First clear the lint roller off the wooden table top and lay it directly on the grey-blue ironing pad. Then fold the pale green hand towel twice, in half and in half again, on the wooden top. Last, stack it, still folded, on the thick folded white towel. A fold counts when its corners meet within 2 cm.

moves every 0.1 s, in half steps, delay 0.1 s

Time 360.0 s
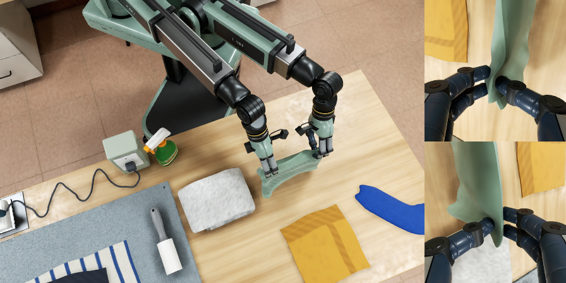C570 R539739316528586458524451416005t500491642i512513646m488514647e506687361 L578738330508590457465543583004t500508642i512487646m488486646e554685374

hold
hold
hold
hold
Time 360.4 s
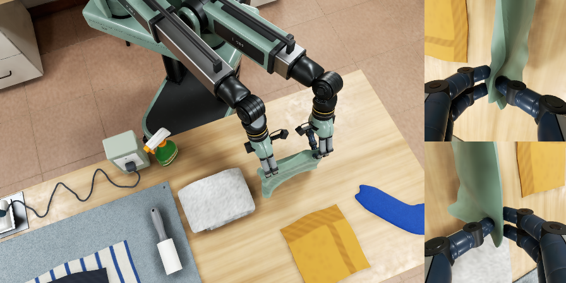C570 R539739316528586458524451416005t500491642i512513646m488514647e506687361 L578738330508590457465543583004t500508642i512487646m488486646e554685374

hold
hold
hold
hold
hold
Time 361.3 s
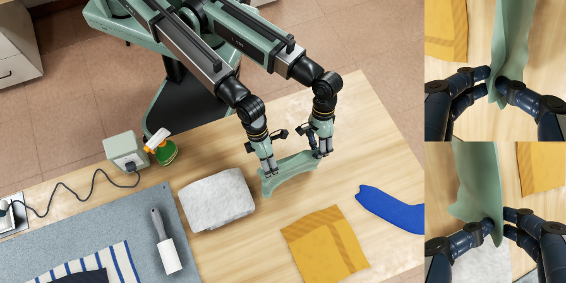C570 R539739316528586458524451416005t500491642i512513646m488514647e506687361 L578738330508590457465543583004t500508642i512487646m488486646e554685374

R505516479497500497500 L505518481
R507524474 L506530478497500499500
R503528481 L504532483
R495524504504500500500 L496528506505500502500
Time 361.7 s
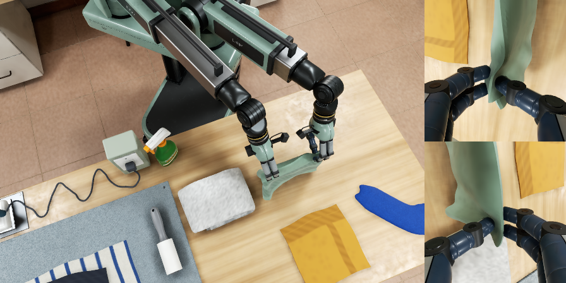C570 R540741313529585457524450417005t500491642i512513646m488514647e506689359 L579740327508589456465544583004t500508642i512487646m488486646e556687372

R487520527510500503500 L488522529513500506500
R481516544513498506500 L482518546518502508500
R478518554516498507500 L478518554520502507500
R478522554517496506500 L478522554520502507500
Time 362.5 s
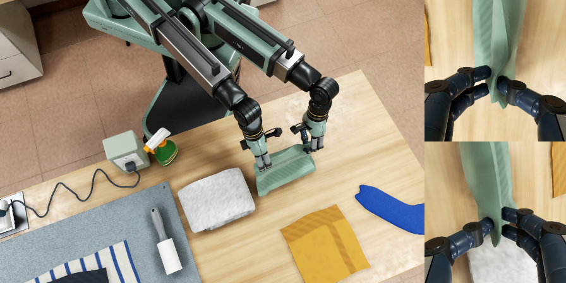C570 R536750325525592470527463411006t500490643i512513646m488514646e504694363 L574750339502596471464527589004t500509643i512488646m488487646e555692375

R483540543517496506500 L481538544517502506500
R482540542515498505500i500485494 L482540542516500507500i500515493m500516493
R483542539515498505500 L483540539515500505500t500484492
R484542536513498506500 L484542536515500505500
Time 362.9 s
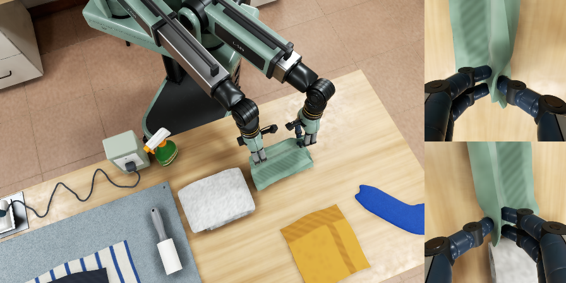C570 R533757333522595479530473408006t500490643i512513646m488513646e503698365 L571757347498598481464517592004t500509643i512488646m488487646e554696376

R485542534515498505500 L485540534515502505500
R486536531512498504500 L486536531513502506500
R487530527510498503500 L487530527510502505500
R488526524508498503500 L488526524508500503500
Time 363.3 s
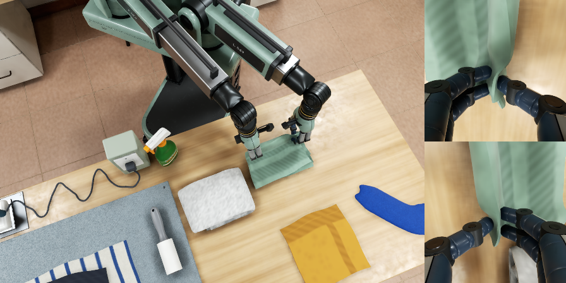C570 R531765339520597487532481407006t500490643i512512646m488513646e502703366 L569765353494599489464509593004t500509643i512488646m488487646e554702377

R489522521508498503500 L489522521507500502500
R491514516i500485494 L493514516
hold
Lm500515494
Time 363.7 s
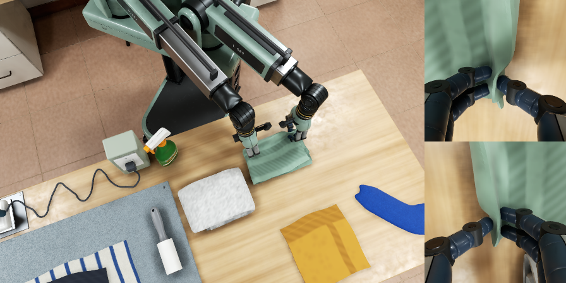C570 R529769343518598492533486407006t500489643i512512646m488513646e502707367 L567769357493599493465504593004t500509644i512488646m488487646e553705379

hold
Rt500517492
hold
R499490496 L499490496
R501476491497502499500m500484494 L500474494497500499500
R502452484495502498500 L503452486492500497500
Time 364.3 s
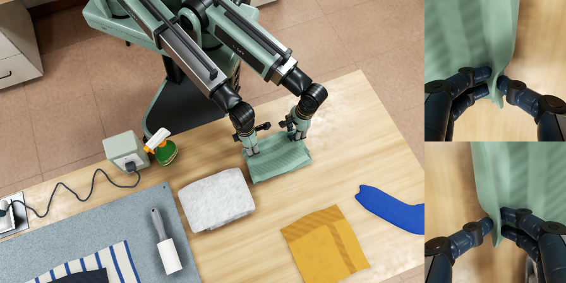C570 R529769343518598492533486407006t500489644i512512646m488513646e502707367 L567769358493600493465504593004t500509644i512488646m488487646e553705379

R506430478492502497500 L505430479490500495500
R511414468490502495500m500484493 L509416468484498493500
R515410456484502493500 L513410456482498492500
R520412443477504490500 L518412441475498491500
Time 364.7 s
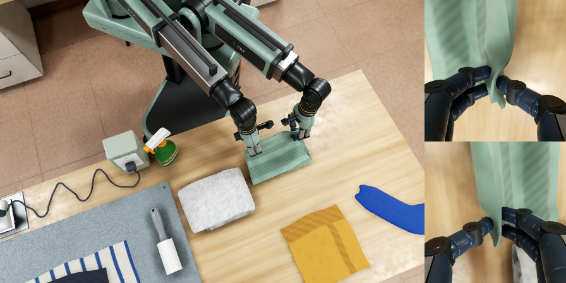C570 R530759340519597488532482407006t500489644i512512646m488513646e502699366 L568759354495599488464510593004t500509643i512488646m488487646e553697379

R523418428470504488500i500484493 L523418428468498489500
R528428418464504486500 L530428417463496487500
R531438410462506485500 L531438410462496485500m500516493
R532454408460506486500 L532452408462496485500i500515493
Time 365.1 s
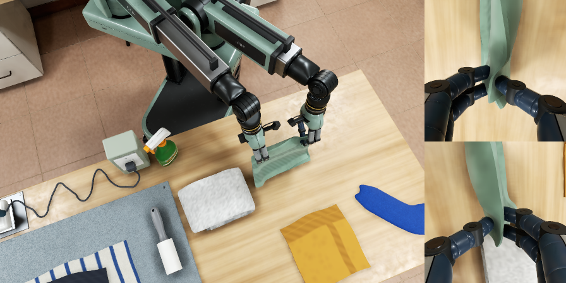C570 R535745328525593473528466410005t500490643i512512647m488513647e503689364 L573745342502596471464527589004t500508643i512488646m488487646e553688377

R531468410460506486500 L531468410464496486500
R530482413459506484500 L530482413465496488500
R531494415459506484500 L530492413467496487500
R527502421459506484500 L527500421467498487500i500516493
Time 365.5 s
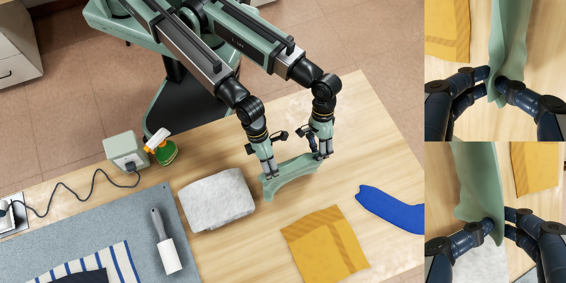C570 R541739312530582452521445420005t500491643i512513647m488514647e506689361 L579739326510587452465548581003t500508643i512488646m488486647e555687373

R524510430460506486500 L522508431469498486500
R517524450470504488500 L517524450475498491500
R509548473 L508546471487498494500
R499562498497500499500 L499560496497500499500
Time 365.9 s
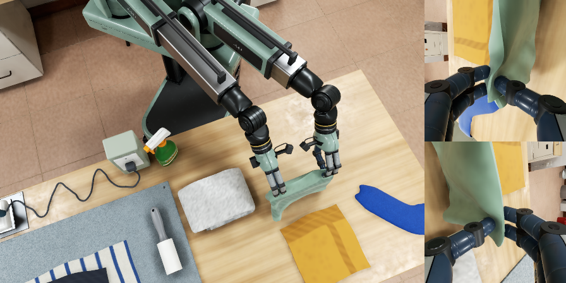C570 R546740299535567434514427433005t500492642i512513647m488514647e508698358 L584740313516577438468563570003t500507643i512487647m488486647e556693369

R489564521505500502500 L489564521504500500500
R482554542510498505500 L483552543510500503500
R478538554517496506500 L478538554515500505500
R475524562523496508500 L477522561520502507500
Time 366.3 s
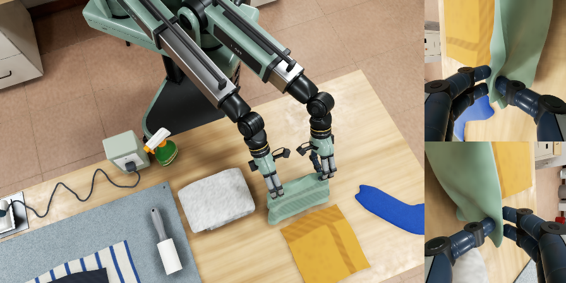C570 R545751301535567435514427433005t500492642i512513647m488514647e507707360 L583751315516577438468563571003t500507643i512487647m488486647e555701371

R474516564525496509500 L474516566523502508500
R473512569527496509500 L473512569523502508500
R473512569528496511500 L471512569523502508500
R474514564527496509500 L474514564523502508500
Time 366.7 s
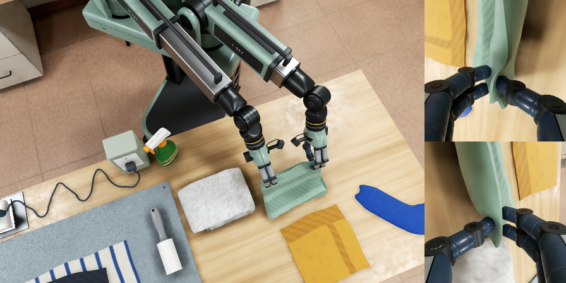C570 R541755312532577445519438424005t500491643i512513647m488514647e504705364 L579755326512584448466553578003t500508643i512488647m488486647e553701376

R476516559525496509500 L476518559523502508500
R476524554523498508500 L478524554523502508500
R479530549520498507500 L479532549523502508500
R480538547518498508500t500516492 L482538546521502509500
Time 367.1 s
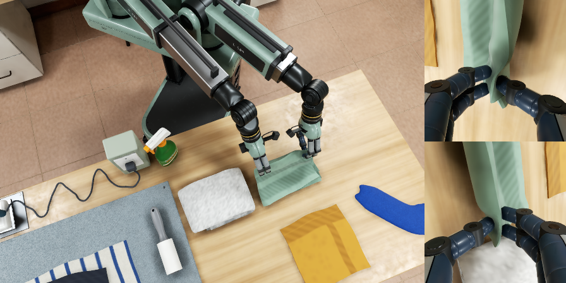C570 R537758323529586458524451416005t500491643i512513647m488513647e502704367 L575758337507591459465541584003t500508643i512488647m488487646e552700379

R482540542517496506500 L482542542521502509500
R484540536517496506500 L485540538520502507500
R485536532515498505500 L485534532519502505500
R487526522510498505500 L488524524515502505500
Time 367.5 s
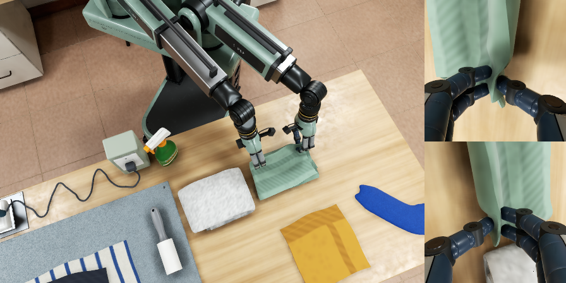C570 R534765331526591468527461412005t500490643i512512647m488513647e501707369 L572765345502595470464529589003t500508643i512488646m488487646e552704380

R493514514 L493514514
R496504506504500500500
hold
hold
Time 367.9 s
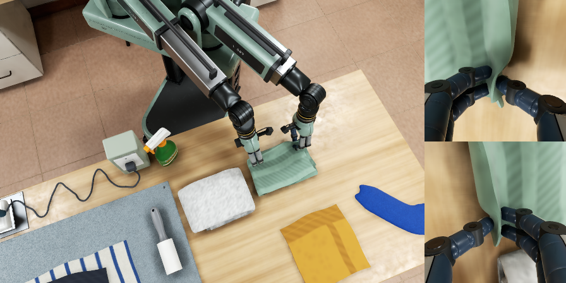C570 R533769334525593472528466410005t500490644i512512647m488513647e501709370 L571769348500597476464522591003t500509644i512489646m488487646e552706379

R497498499500500500500
R497494499 L497494499
R500482496497500499500 L500482494497500499500
R503464490496500500500 L502464488495500498500
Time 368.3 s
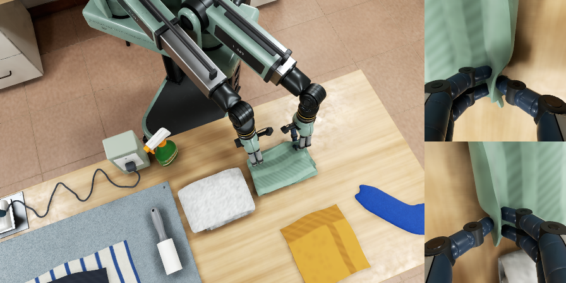C570 R533769334524593473528466410005t500490644i512512647m488513647e501709369 L571769348500597476464522591003t500509644i512489646m488487646e552706379

R504440483493500498500 L504438483492498497500
R508420476490500497500 L506418476492498497500
R508406467488502496500 L510404466488498496500
R514398458485502495500 L514398458485498495500
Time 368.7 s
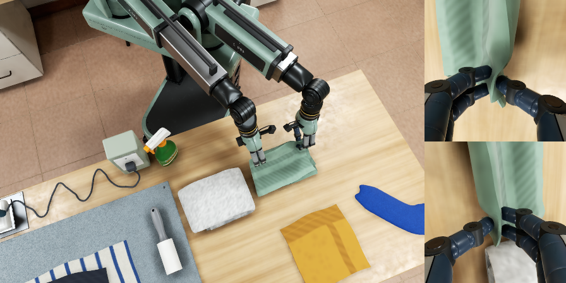C570 R534759330525591469528462412005t500490644i512512647m488513647e502703369 L572758345502596472464526589003t500509643i512488646m488487646e552700379

R516394448483502494500 L517396450480498493500
R518394443479504491500 L517394444477498492500
R516396438477504490500 L516396438475498491500
R512398433477504490500 L512398433474498489500
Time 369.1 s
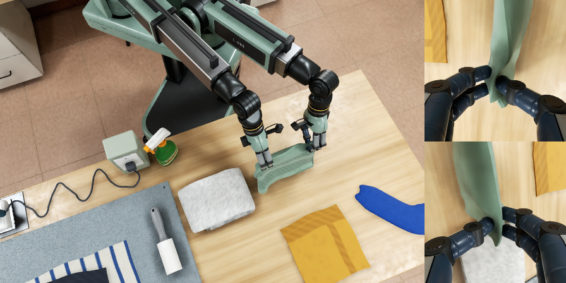C570 R537741321528587459524452416005t500490643i512513647m488513647e503690366 L575741336506592462464538585003t500508643i512488646m488487646e553688377

R498406423477504492500 L500408423475498491500
R483418414477504492500 L483418414477498490500
R463434405477504492500 L463434405477498492500
R445450399477502492500 L445448399480498493500
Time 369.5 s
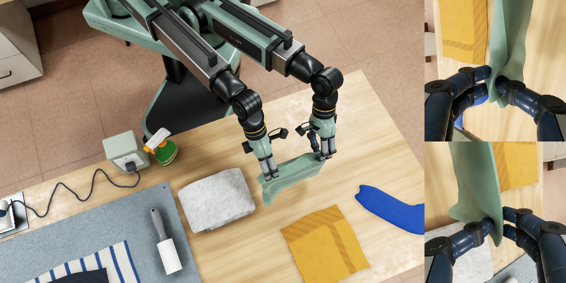C570 R537726308531579447520440422005t500491643i512513647m488514647e503680361 L575726322511586449466551579003t500508643i512488647m488487647e552679372

R429462401479502491500 L428462399483498494500
R417474404482502492500 L417474404483498494500m500517493
R407484412485502495500 L408484414485500495500
R402492420488502496500 L403492422488500496500
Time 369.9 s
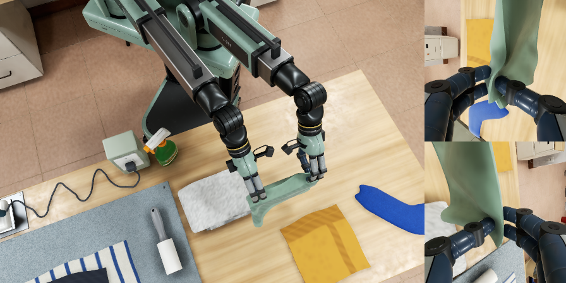C570 R526719291534571438516431429005t500491643i512513647m488514647e493678351 L564719305515580441467560573003t500508643i512488647m488486647e542676362

R398500426490502497500 L399498428490500497500
R396504431492502497500 L396502431492500497500
R394508434492502497500 L392506433492500497500
R393510437492502497500 L393510437492500497500
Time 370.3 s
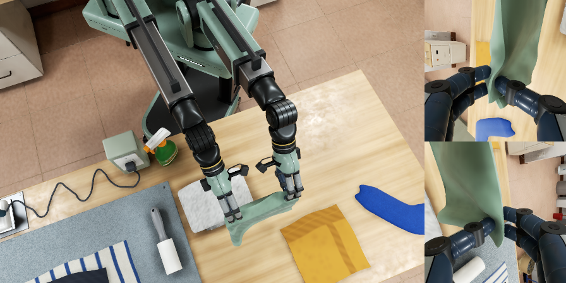C570 R509720278534567434514427433005t500492642i512513647m488514647e479680341 L547719292517576437468564569003t500508643i512488647m488486647e528677354

R401516445492502497500 L401516445493500498500
R411524455 L413524455
R434542474 L434542474500500500500
R452556493501500502500 L452556493503500501500
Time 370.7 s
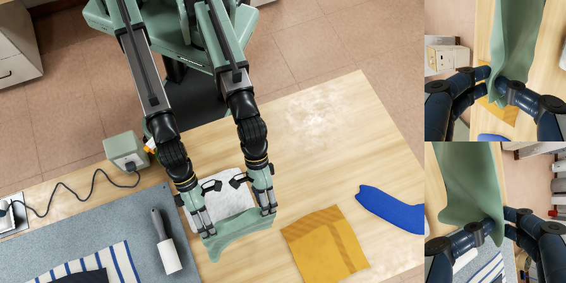C570 R492723268535564432513425435005t500492642i512513647m488514647e464684334 L530723282518574435468567567003t500507643i512488647m488486647e515681347

R470564516505498502500 L468562517505500502500
R478560532508498503500 L476560533508502503500
R479548545513498506500 L481546544515502505500
R479532549520498507500 L481534550520502507500
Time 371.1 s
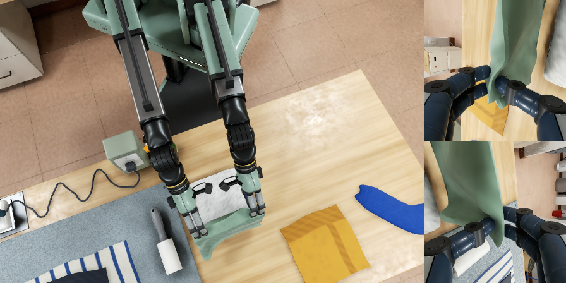C570 R487734271535567434514427433005t500492642i512513647m488514647e458692334 L525734285517576437468564570003t500508643i512488647m488486647e510688347

R476520554525496509500 L479522556523502508500
R476516559527496509500 L477516561523502510500
R475514562528496511500 L475514562523502510500
R477514561528496511500 L477514561525502509500t500484492
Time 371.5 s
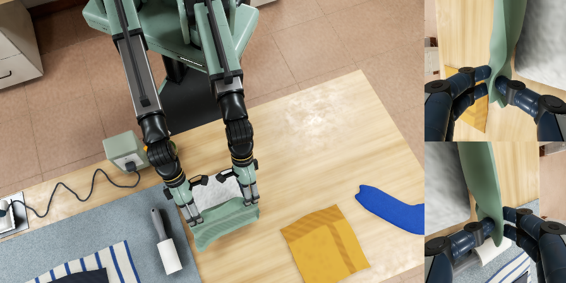C570 R483738280532577445519438424005t500491643i512513647m488514647e456692338 L521738295512584448466553578003t500508643i512488647m488487647e509688351

R478518558525496509500 L478518558524502508500
R478522554523496508500 L478522554523502508500
R479530551521498509500 L480530549523502508500
R480536547520498507500 L482536546523502508500i500516493
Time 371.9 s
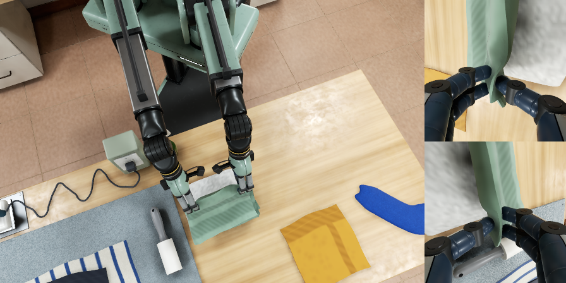C570 R480742291529586457524450417005t500490643i512513647m488513647e455690340 L518742305507591459464540584003t500508643i512488646m488487647e508688354

R483542545520498507500 L483542543523502508500
R484544541517496506500 L485544543521502509500
R486540536516496507500 L486540536520502507500
R488534530513498506500 L488534530517502506500
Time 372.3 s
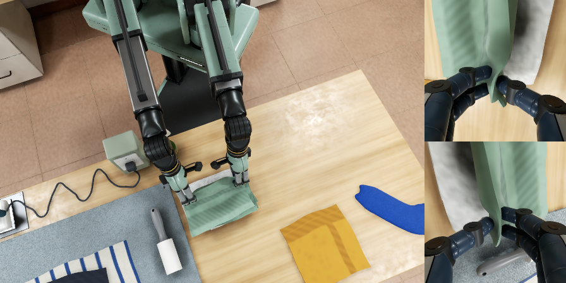C570 R477750298525591467527461412005t500490644i512512647m488513646e454693342 L515750312502596471464527589003t500509644i512489646m488487646e508691354

R491522521510500503500 L490520519
hold
L497502503
hold
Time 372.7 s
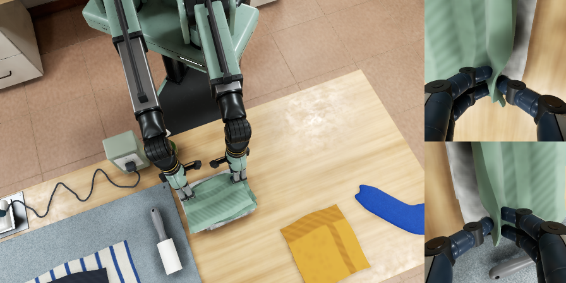C570 R476754302524593472528466410005t500490644i512512646m488513646e453696343 L514753316500597477464521591003t500509644i512489646m488488646e509694354

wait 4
L501498502
hold
hold
hold
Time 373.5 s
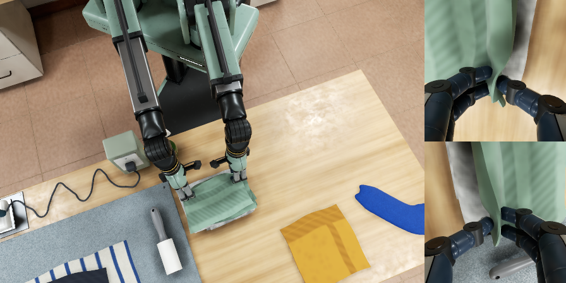C570 R476754301524593472528466410005t500490644i512512646m488513646e453696343 L514754316500597477464521591003t500509644i512489646m488488646e509694354

R499498503502498499500 L497498503i500515493
R498498505t500510495i500490495m500490495 L496498506501502502500t500490495i500509496m500510496
R497498508503498501500t500497500i500502499m500501499 L497498508503502501500t500504500i500497499m500498499
R495498509503500503500t500487502i500510500m500509500 L497498508503500503500t500514501i500489500m500490500
R497498508505500502500t500486502i500511500m500510500 L495498509505500502500t500515501i500488500m500489500
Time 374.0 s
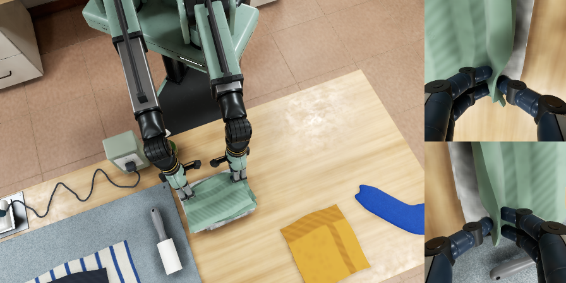C570 R475754302524593473529466410007t500489644i512513646m488514646e453696343 L514754316499597478464521591005t500510644i512488646m488487646e509694355

R497498508505500502500i500508500m500508500 L495498509t500511501i500492500m500493500
R497498508507498502500t500494500i500506500m500506500 L495498509t500507501i500494501m500495501
R495498509t500496500i500504500m500504500 L495498509503500501500t500504500i500495500m500496500
R494498511507498502500 L494496513505500502500t500503500
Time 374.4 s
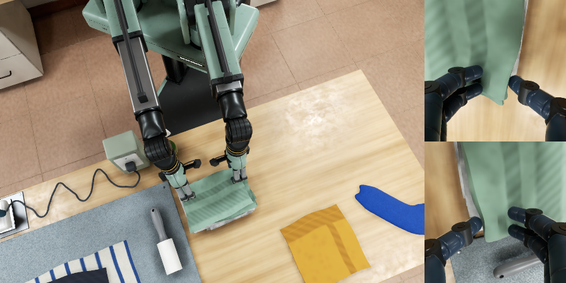C570 R475754304523594476530470409030t500475646i512523646m488523646e454696342 L513754318498598480464518592029t500524645i512478646m488478646e509694355

R491496516510498503500t500496500i500504500m500504500 L491494516508500503500t500503500i500496500m500495500
R491492521510498505500 L491492521510502505500i500497500
R490488523510500505500t500498500 L492488523512502504500t500502500
R492478523510500503500 L491478521512502504500m500499500
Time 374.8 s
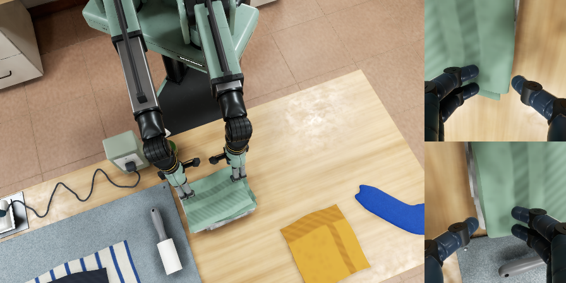C570 R474753306522596481531475408038t500472646i512527646m488527646e453695342 L512753320496599484464514592038t500528645i512473646m488473647e509693355

R492466518507500502500 L492466518510500503500
R494448513 L494448511507500502500
R497434508503498501500 L497436508
R497426503 L497426503
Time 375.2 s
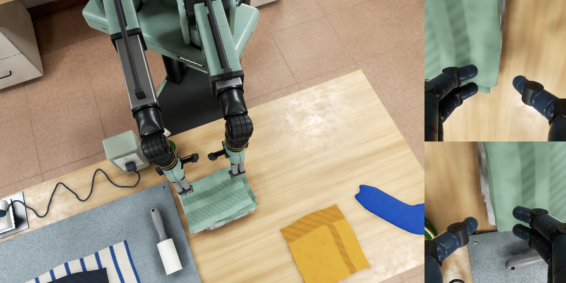C570 R473748309520597485531479407040t500471646i512528646m488528646e453690343 L511748324494599490464508593040t500529645i512472646m488472647e509689355

R498426501 L498426501
R498440501 L498438501
R498454501 L498454501
L498474501
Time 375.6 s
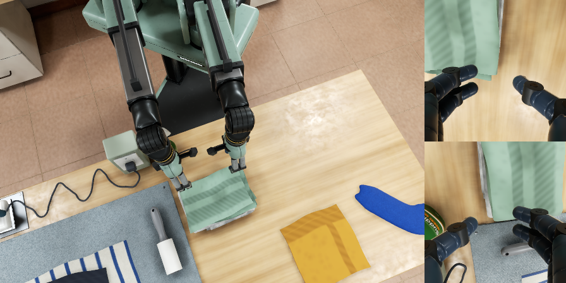C570 R473736310520597486532480408040t500471646i512528646m488528646e453680342 L511736324495599490465507593040t500529645i512472646m488472647e509680354

hold
R498496501
hold
hold
R486488493 L500498496501494502500
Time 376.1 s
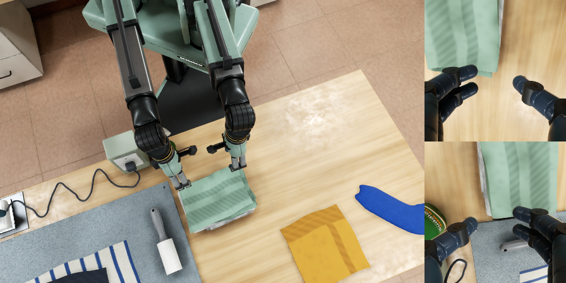C570 R473733310520597486532480408040t500471646i512528646m488528646e453677342 L511733324494599490465507593040t500529645i512472646m488472647e509677354

R473476485 L504500488501488502500
R457462474 L508500476503476501500
R446454467 L511500468502468499500
R439448464 L512500461503460501500
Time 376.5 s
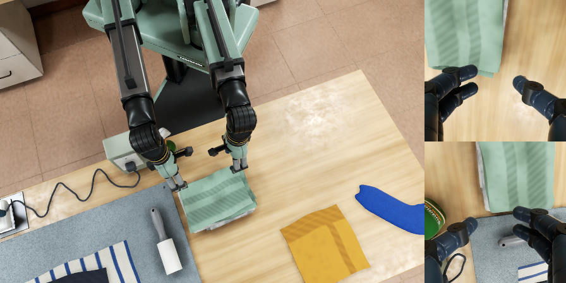C570 R469730308520597486532480408040t500471646i512528646m488528646e450675340 L511733322494599491459506591040t500529645i512472646m488472647e510677352

R435448465 L514500458503456501500
R431450467 L513500456503454501500
R429454468 L514500454504454500500
R426462471497502499500 L514500454504454500500
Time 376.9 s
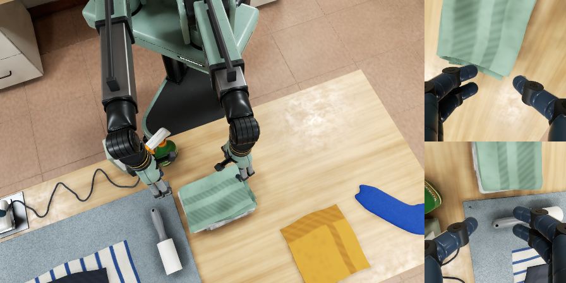C570 R459722302520597486532480408040t500471646i512528646m488528646e441667334 L514734315496600491438504578040t500529645i512472646m488472647e511677345

R421466473496502500500 L514500454503454501500
R418470477495502498500 L515500456502454499500
R417474479495502498500 L515502456502454499500
R415476480495502498500 L515504456503454501500
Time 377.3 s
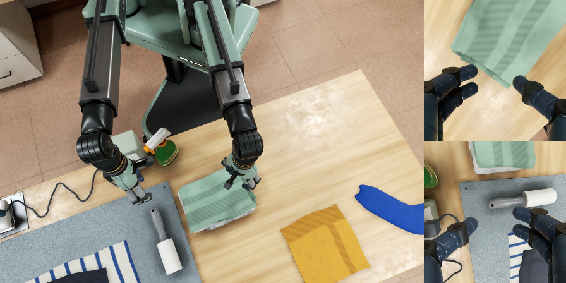C570 R446716297521597484531478408040t500471646i512528646m488528646e430662331 L517734307498600493419502558040t500529645i512472646m488472647e513677336

R415478480 L514504454503454501500
R415478480496502500500 L516506453503454501500
R417478481496502500500 L516510453504454500500
R430482485495502498500 L518514454504454500500
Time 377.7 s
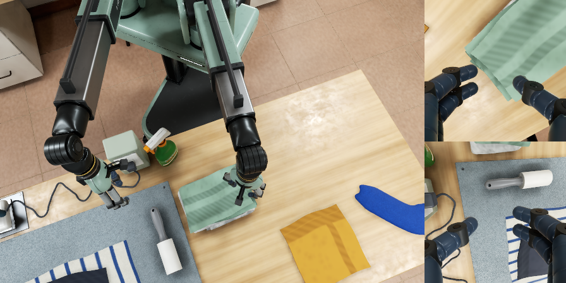C570 R431712293522596481530475408040t500471646i512528646m488528646e417660329 L519735299499600494406501534040t500529645i512472646m488472647e515678327

R444486488 L518516454503454501500
R465490492497500499500 L518516454502454499500
L518518454502454499500
L518518452503454501500
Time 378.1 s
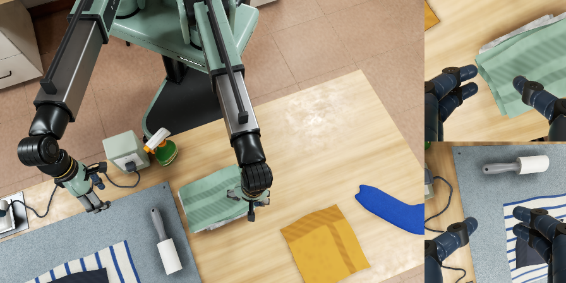C570 R421710290522595479529473408040t500471646i512528646m488528646e408658328 L523738291500600496400500507040t500529645i512472646m488472647e518680318

L518518452503454501500
L515518457503456501500
L515522462503458501500
L512532470503470501500
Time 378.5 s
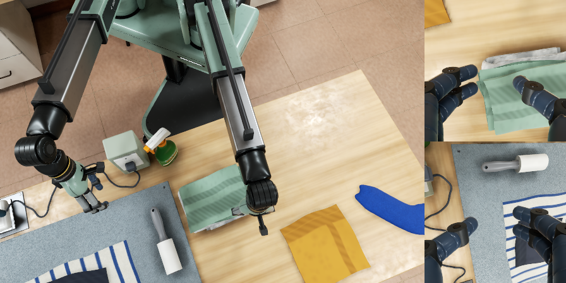C570 R420709290522595479530473408040t500471646i512528646m488528646e408657327 L526742283500600499402500480040t500529645i512472646m488472647e520683308

L508544477502480499500
L506550487
L502548493
L499530498
